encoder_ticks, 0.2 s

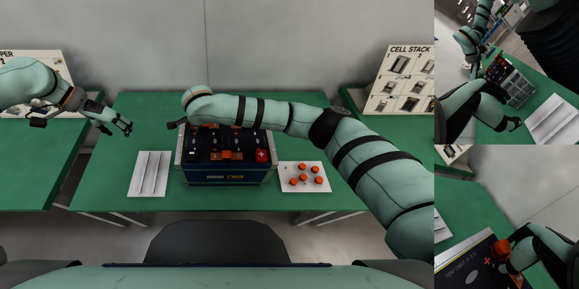R joints 69 18 -67 93 62 -99 104, 478 74 235, 0 2 -100, 98 21 0, 23, tips 13 16 105, 12 67 106, 5 37 62. L joints 55 85 -61 105 145 -71 -51, 406 294 281, -1 0 -100, -1 100 0, 38, tips 13 -14 104, 18 -65 105, 3 -65 105. Torso joints 328. Base. Head 0 54. Camera 96 2 704, 54 0 -84, 0 -100 0
2828,2253,1282,3111,2756,924,3230,23,13,16,105,12,67,106,5,37,62,2671,3019,1352,3243,3695,1245,1472,38,13,-14,104,18,-65,105,3,-65,105,328,0,0,2048,2047,2667

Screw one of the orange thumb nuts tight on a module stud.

2826,2256,1279,3120,2762,903,3251,15,13,21,104,13,58,105,5,37,62,2670,3022,1352,3247,3695,1247,1472,38,13,-14,104,18,-65,105,3,-64,105,328,0,0,2048,2047,2667
